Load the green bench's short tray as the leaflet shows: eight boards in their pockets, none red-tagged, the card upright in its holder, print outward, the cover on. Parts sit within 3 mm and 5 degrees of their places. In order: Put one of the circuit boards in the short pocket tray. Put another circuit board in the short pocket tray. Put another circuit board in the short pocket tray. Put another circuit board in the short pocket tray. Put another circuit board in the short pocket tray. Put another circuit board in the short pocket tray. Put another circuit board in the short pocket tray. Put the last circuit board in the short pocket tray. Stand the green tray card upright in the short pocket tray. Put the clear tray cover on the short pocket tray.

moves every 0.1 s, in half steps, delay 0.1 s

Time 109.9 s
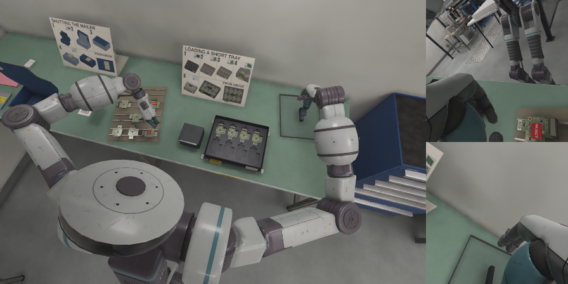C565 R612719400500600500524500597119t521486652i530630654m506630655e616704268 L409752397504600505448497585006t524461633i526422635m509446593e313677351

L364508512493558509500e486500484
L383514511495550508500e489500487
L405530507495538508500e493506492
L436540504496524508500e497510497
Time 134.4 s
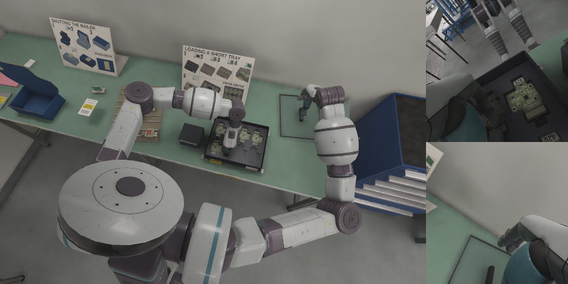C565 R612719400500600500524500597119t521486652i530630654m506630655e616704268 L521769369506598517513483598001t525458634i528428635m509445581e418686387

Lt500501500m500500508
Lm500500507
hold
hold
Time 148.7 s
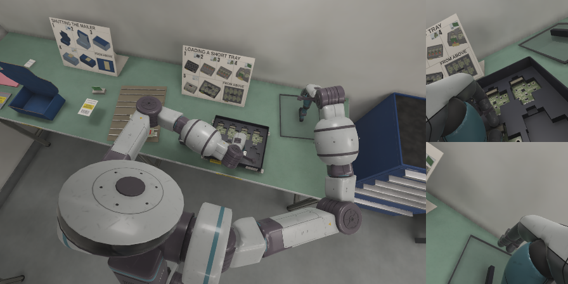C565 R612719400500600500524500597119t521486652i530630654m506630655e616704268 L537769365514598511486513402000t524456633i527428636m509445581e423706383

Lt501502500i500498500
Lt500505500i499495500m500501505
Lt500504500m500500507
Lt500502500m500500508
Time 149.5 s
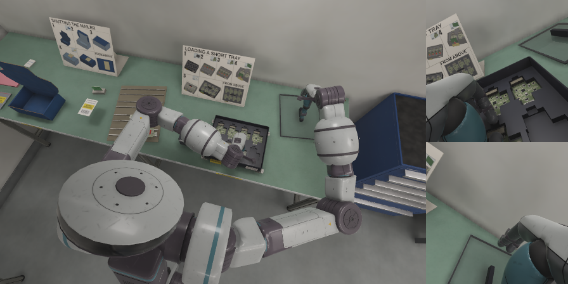C565 R612719400500600500524500597119t521486652i530630654m506630655e616704268 L537769365514598511486513402006t524461633i526423636m509446592e423706383

hold
L500498500
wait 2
L498486501500502500500
L498468501501506502500
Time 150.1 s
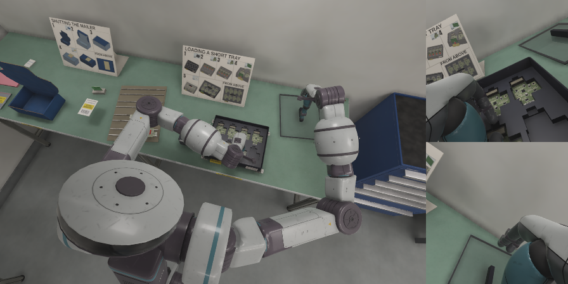C565 R612719400500600500524500597119t521486652i530630654m506630655e616704268 L537769365514598511486513402006t524461633i526423635m509446593e423706383

L494438502501512502500e486454514
L492414503499518504500e476438517
L484392508499524504500e463420520
L474388510500528506500e447418519
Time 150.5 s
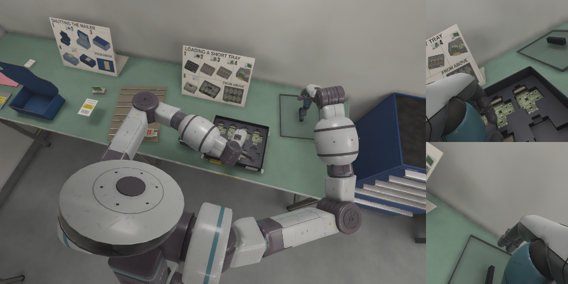C565 R612719400500600500524500597119t521486652i530630654m506630655e616704268 L536758365513599511478513403006t524461633i526423635m509446593e420698385

L449408519502528506500e420428519
L427432527500528506500e390446515
L399466537500528506500e355466506
L382484543499530504500e330476494
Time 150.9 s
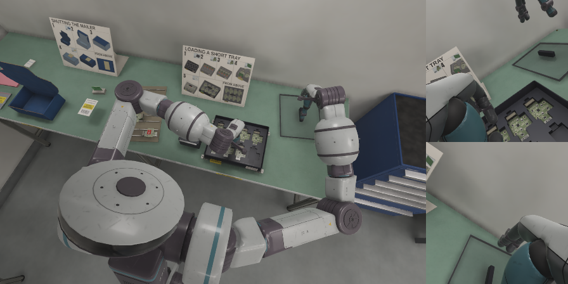C565 R612719400500600500524500597119t521486652i530630654m506630655e616704268 L527739368511599509460513409006t524461633i526423635m509446593e405684388

L370498547499528504500e317482482
L368502546498528505500e316486467
L370500547498528507500e322486455
L370500547498530505500e322484439
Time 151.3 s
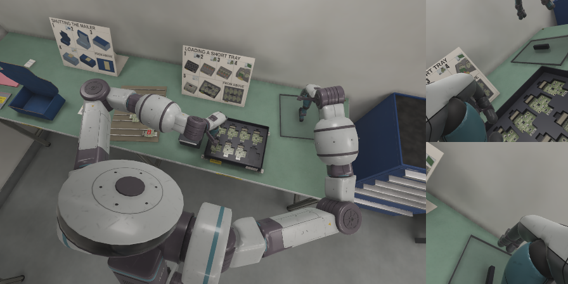C565 R612719400500600500524500597119t521486652i530630654m506630655e616704268 L503737377509599508442512419006t524461633i526423635m509446593e371680385

L369502548498528505500e331484428
L369502548498528505500e340482418
L369500548498528505500e354482411
L370502547498528505500e368484408
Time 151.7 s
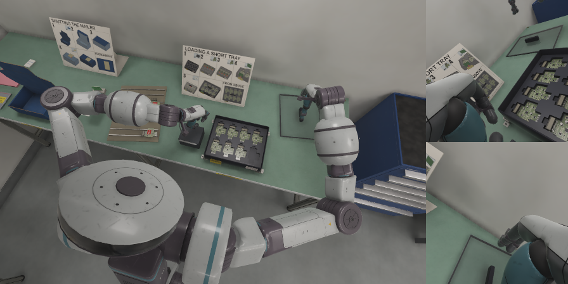C565 R612719400500600500524500597119t521486652i530630654m506630655e616704268 L477737386507600506427509433006t524461633i526423635m509446593e338677371

L370502547498528505500e383488407
L370502547498528505500e401492409
L369500550498528505500e412496411
L371500549497528503500e427498418
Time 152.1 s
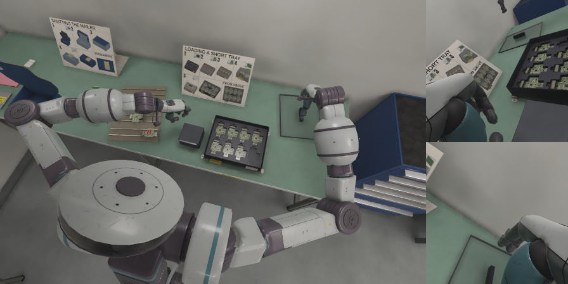C565 R612719400500600500524500597119t521486652i530630654m506630655e616704268 L451737395505600505415506448006t524461633i526423635m509446593e314674353

L370504547495528504500e439502427
L370504547496528506500e451506437
L371502549496530506500e462506448
L371500549498530505500e472506457
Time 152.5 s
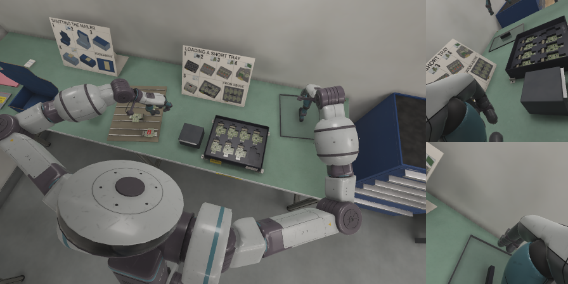C565 R612719400500600500524500597119t521486652i530630654m506630655e616704268 L424737404503600503406504466006t524461633i526423635m509446593e301675337

L374504546498528505500e480504469
L382510543496526506500
L404524535495520504500
L429536528497514503500
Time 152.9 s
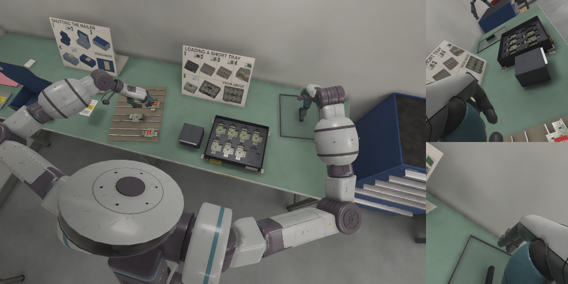C565 R612719400500600500524500597119t521486652i530630654m506630655e616704268 L399738413501600502401502485006t524461633i526423635m509446593e296676330

L457554516497508503500
L477564508
L489570504
L492570503501500502500
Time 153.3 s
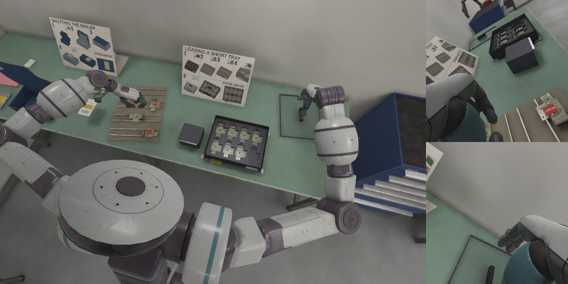C565 R612719400500600500524500597119t521486652i530630654m506630655e616704268 L389747416501600500400501491006t524461633i526423635m509446593e296678329

L492564503e505506507
L494554502
L496538501
L497526499
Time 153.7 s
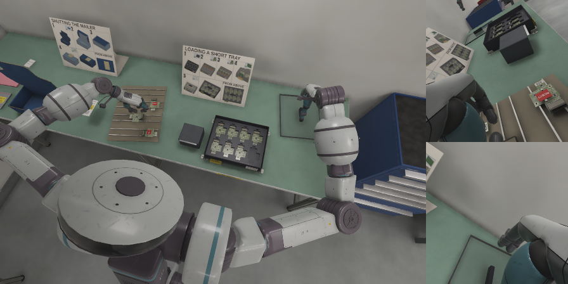C565 R612718400500600500524500597119t521486652i530630654m506630655e616704268 L387760417500600500400500492006t524461633i526423635m509446593e297680331

L498512501
hold
hold
hold
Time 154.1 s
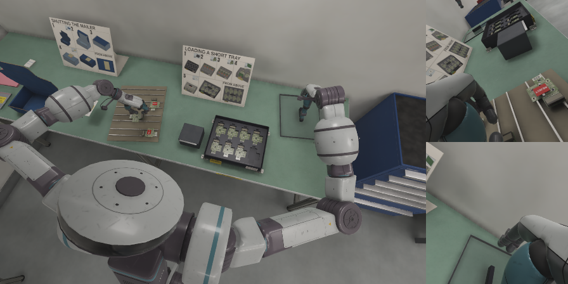C565 R612719400500600500524500597119t521486652i530630654m506630655e616704268 L387763417500600500400500491006t524461633i526423635m509446593e297681331

L500504500
L500510500
L500520500
L500528500
L500532500
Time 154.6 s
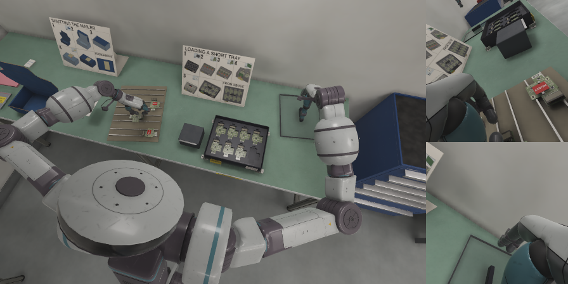C565 R612719400500600500524500597119t521486652i530630654m506630655e616704268 L387766417500600500400500491006t524461633i526423635m509446593e297681331

L500530500
L500524500
L500518500
L500510500
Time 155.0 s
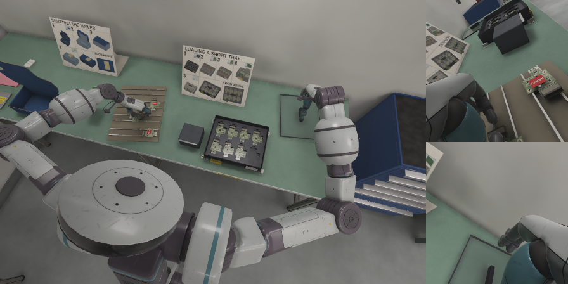C565 R612719400500600500524500597119t521486652i530630654m506630655e616704268 L387772417500600500400500491006t524461633i526423635m509446593e298683332

L500506500
hold
hold
Lt500498500i500501500
Lt500495500i500505500
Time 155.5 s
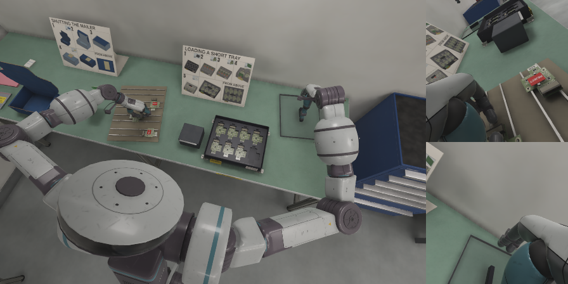C565 R612719400500600500524500597119t521486652i530630654m506630655e616704268 L387773417500600500400500492006t524461633i526423635m509446593e298683332

hold
Lt500496500i501505500
Lt500497500i501505500
Lt500502500i500500501
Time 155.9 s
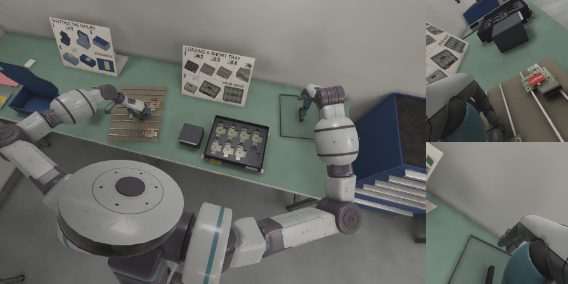C565 R612719400500600500524500597119t521486652i530630654m506630655e616704268 L387773417500600500400500492000t524456634i527428635m509446593e298683332

Lt500500499i500501499m500500499
Lt500498498i500502498m500500496
Lt501496498i501504498
Lm500500496
Lm500500496
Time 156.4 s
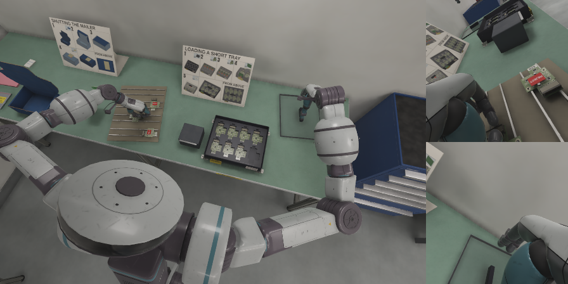C565 R612719400500600500524500597119t521486652i530630654m506630655e616704268 L387773417500600500400500491000t524457633i527429635m509446589e298683332

Lm500500496
Lm500500496
Lm500500496
hold
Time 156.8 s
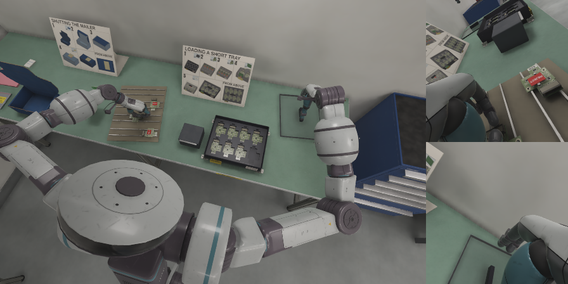C565 R612719400500600500524500597119t521486652i530630654m506630655e616704268 L387773417500600500400500491000t524457633i528429635m509446584e298683332

L500496500m500499498
L500490500
L500484500
L502470499500498500500
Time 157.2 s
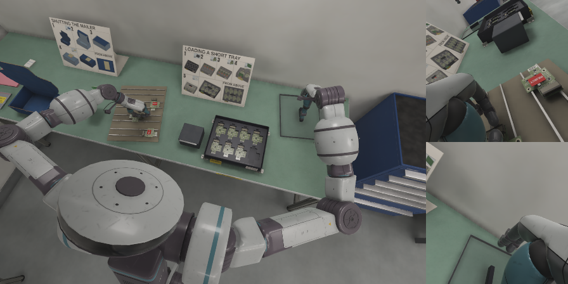C565 R612719400500600500524500597119t521486652i530630654m506630655e616704268 L387772417500600500400500491000t524457633i528429635m509445581e298683332

L504452499500496500500
L509428497500490500500
L519410493502484499500e486472480
L538408486502480499500
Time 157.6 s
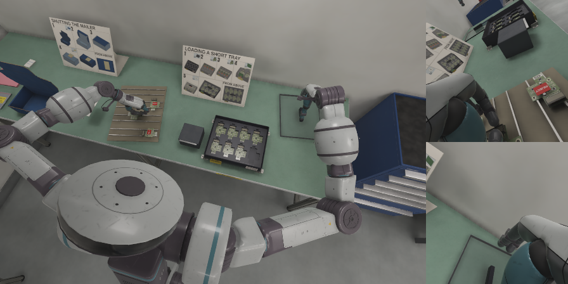C565 R612719400500600500524500597119t521486652i530630654m506630655e616704268 L388763417500600501401500488000t524457633i528429635m509445581e297682330

L564420477502476499500
L591448469502472499500
L613474461504470499500
L628492455503472497500
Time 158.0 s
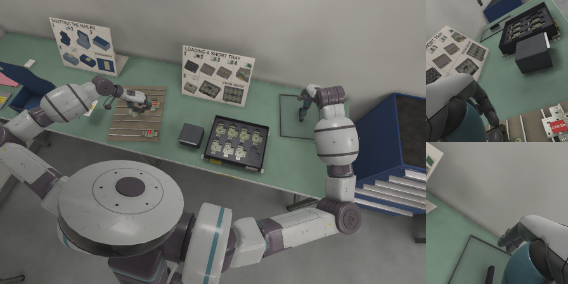C565 R612719400500600500524500597119t521486652i530630654m506630655e616704268 L399747413500600502404500472000t524457633i528429635m509445581e296677329

L636498452503472497500e534496553
L636500452503472497500e548494568
L636500452503472497500e558494577
L637504450503472497500e572506586
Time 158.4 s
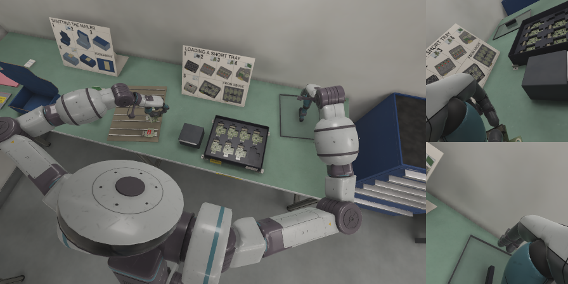C565 R612718400500600500524500597119t521486652i530630654m506630655e616704268 L426746404500600504411502454000t524457633i528429635m509445581e302676339

L638500452505470496500e588512594
L638500454505470496500e600514600
L636502452503472497500e618518602
L636502452503472497500e637520601
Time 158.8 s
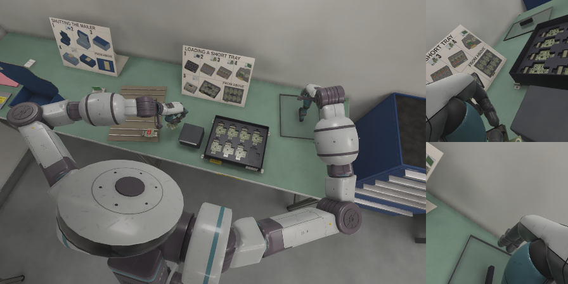C565 R612719400500600499524500597119t521486652i530630654m506630655e616704268 L453746395501600506423504437000t524457633i528429635m509445581e319678357

L636500452503472497500e652522595
L638500452505472496500e666528588
L638500452503472497500e678526578
L638502452504470499500e689526567
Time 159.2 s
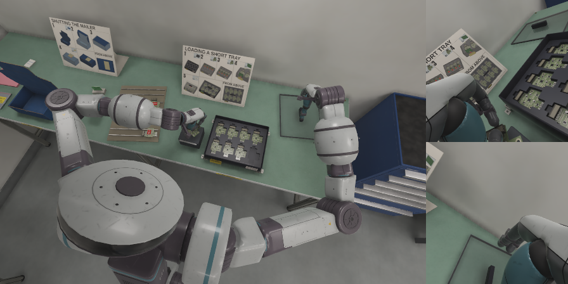C565 R612719400500600499524501597119t521486652i530630654m506630655e616704268 L480746386502600507436507423000t524457633i528429635m509445581e347682376

L638502452504470499500e698524551
L638502452504472499500e698524534
L638500452503472497500e695522516
L636502452503472497500e692524500
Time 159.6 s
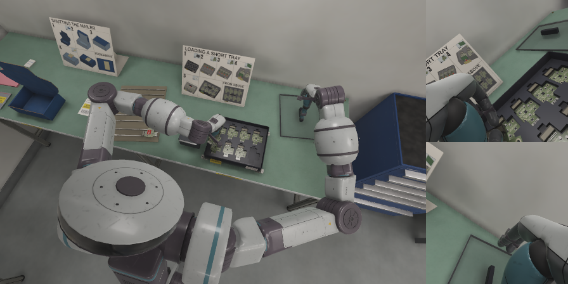C565 R612719400500600499524501597119t521486652i530630654m506630655e616704268 L508746377502600509453509412000t524457633i528429635m509445581e385687387

L635502450503470497500e691520486
L631506452503472497500e680520474
L627508456503474497500e665520463
L610520462504478499500e639524460
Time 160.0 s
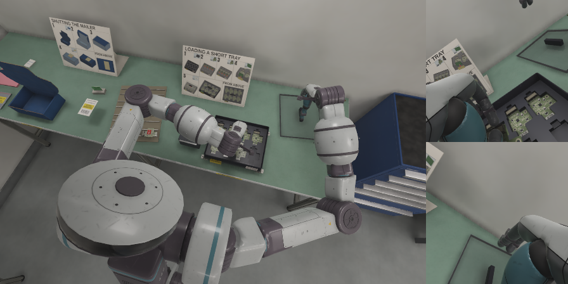C565 R612719400500600499524501597119t521486652i530630654m506630655e616704268 L535746367503599511472511405000t524457633i528429635m509445581e421691386

L585530471504484499500e603526462
L554546478502490499500e564532472
L530550489501496497500e534530481
L513548495e513526489
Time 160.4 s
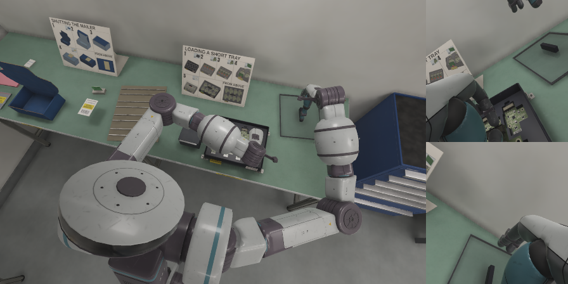C565 R612719400500600500524500597119t521486652i530630654m506630655e616704268 L553751361502599513484513402000t524457633i528429635m509445581e444696378

L506534500
L503518501
hold
hold
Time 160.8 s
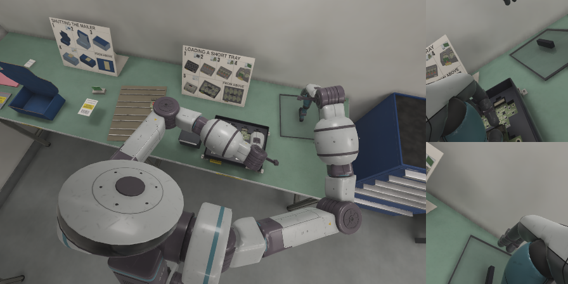C565 R612719400500600500524500597119t521486652i530630654m506630655e616704268 L555759361503599513484513402000t524457633i528429635m509445581e446700377

L500500500
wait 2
L500504500
L500506500
L498512501500498500500
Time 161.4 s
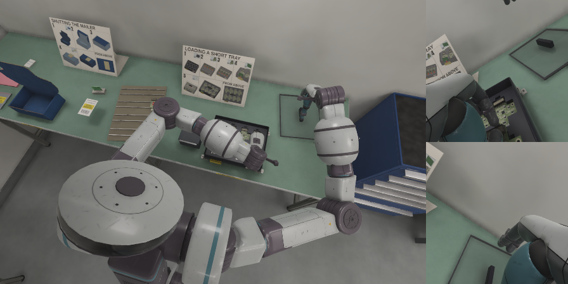C565 R612719400500600500524500597119t521486652i530630654m506630655e616704268 L555759361503599513484513402000t524457633i528429635m509445581e446700377

L498514501e500528494
L500518500502496499500e498540490
L500520500e498540490
L500520500e500526494
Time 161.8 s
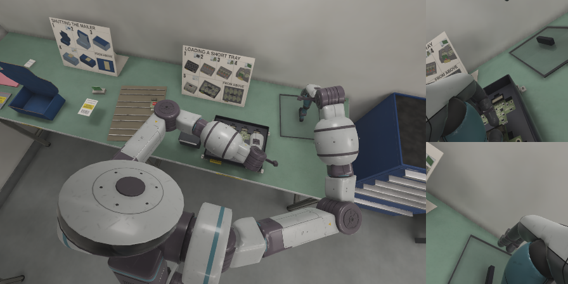C565 R612719400500600500524500597119t521486652i530630654m506630655e616704268 L555762361503599513486514402000t524457633i528429635m509445581e445705376

L498520501
L500518500
L500516500
L500516500e498516494
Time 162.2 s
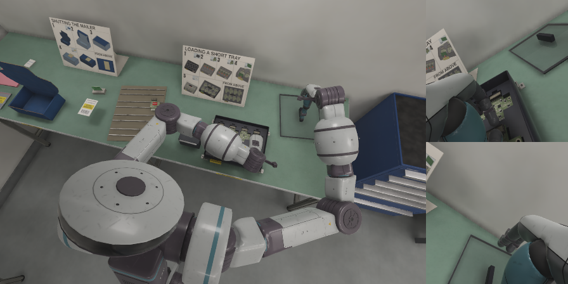C565 R612719400500600500524500597119t521486652i530630654m506630655e616704268 L555766361503599514486514402000t524457633i528429635m509445581e445709375

L500512500e495524493
L500510500e495530491
L500508500e495530491
Le498518494
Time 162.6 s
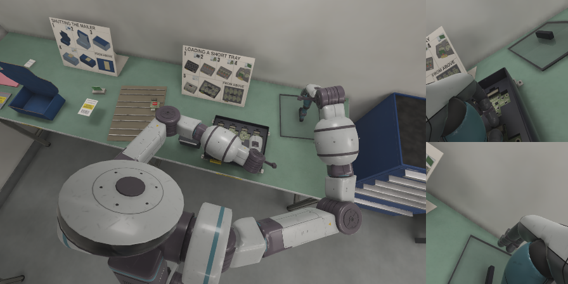C565 R612719400500600500524500597119t521486652i530630654m506630655e616704268 L555768361503599514486514402000t524457633i528429636m509445581e444714374

hold
hold
hold
hold
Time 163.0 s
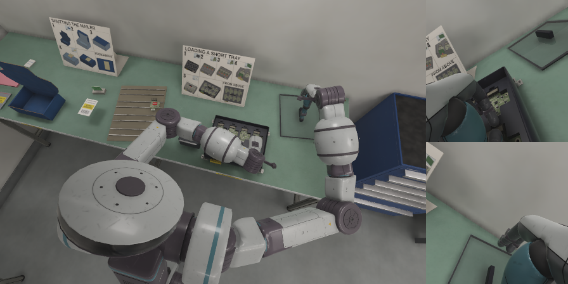C565 R612719400500600500524500597119t521486652i530630654m506630655e616704268 L555769361503599514486514402000t524456633i528429636m509445581e444716373

Lt500498500i500502499
Lt501500500i500501500
Lt500501500i500499500
hold
Lt500502500i500498500
Lt500505500i499494500m500501505
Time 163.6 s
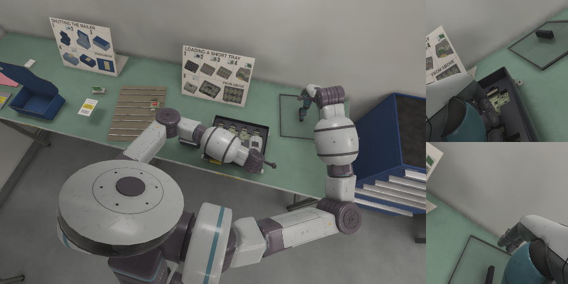C565 R612719400500600500524500597119t521486652i530630654m506630655e616704268 L555769361503599514486514402000t524457633i527428636m509445581e444716373

Lt500504500m500500507
Lt500502500i499497499m500500508
Lm500500506
Lm500500504
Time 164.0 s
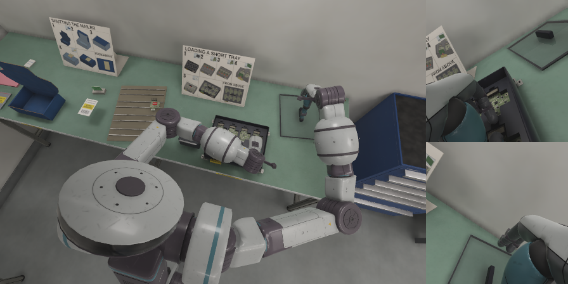C565 R612719400500600500524500597119t521486652i530630654m506630655e616704268 L555769361503599514486514402007t524461633i526423636m509445588e444716373

Lm500500503
L500498500
hold
hold
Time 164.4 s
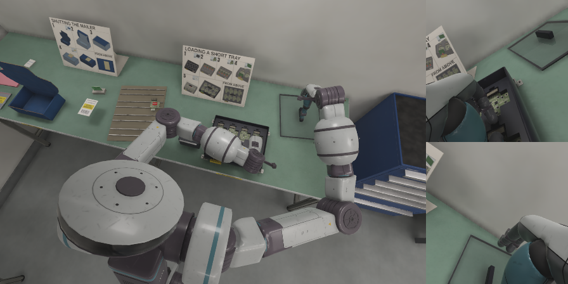C565 R612719400500600500524500597119t521486652i530630654m506630655e616704268 L555769361503599514486514402006t524461633i526423635m509445593e444716373

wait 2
L500492500
L500480500
L500460500
L500444500e505472507
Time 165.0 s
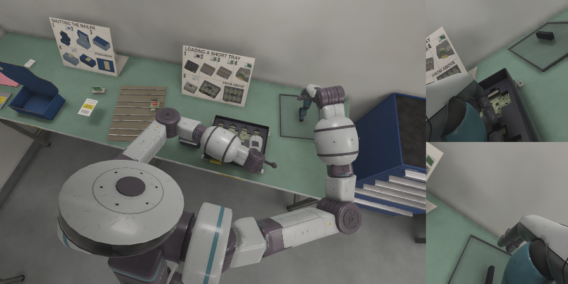C565 R612719400500600500524500597119t521486652i530630654m506630655e616704268 L555767361503599514486514402006t524461633i526423635m509445593e444715373

L500424500e508460510
L500412500e512434515
L502412499e513416517
L500416500e511404517
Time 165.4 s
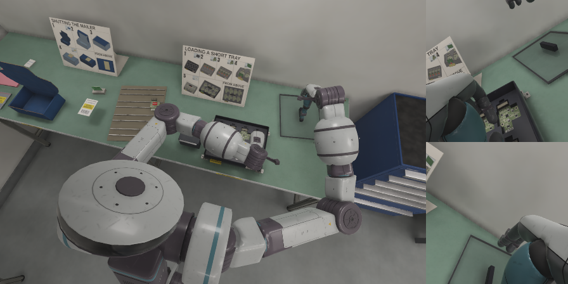C565 R612719400500600500524500597119t521486652i530630654m506630655e616704268 L555753361503599514486514402006t524461633i526423635m509445593e445707375

L500438500e507412514
L500458500e503440509
L500480500e504476501
L500492500
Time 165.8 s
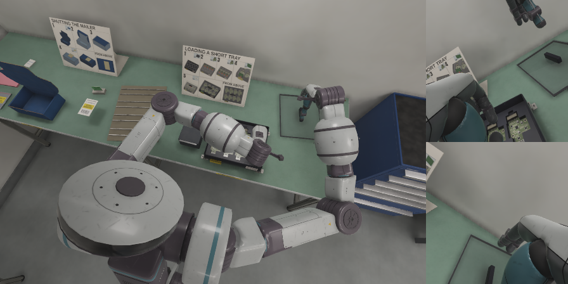C565 R612719400500600500524500597119t521486652i530630654m506630655e616704268 L555740361503599514486515402006t524461633i526423635m509445593e447691378

hold
hold
hold
hold
B500503502
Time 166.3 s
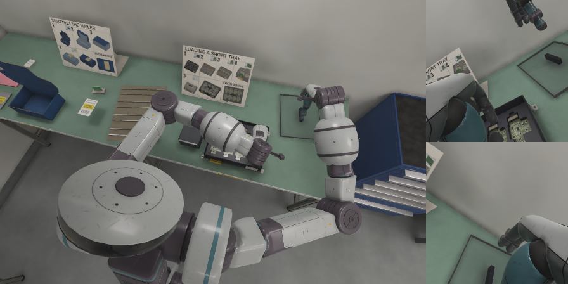C565 R612719400500600500524500597119t521486652i530630654m506630655e616704268 L555739361503599514486514402006t524461633i526423635m509445593e447690378

B499507504
B498511506
B498514507
B497518509
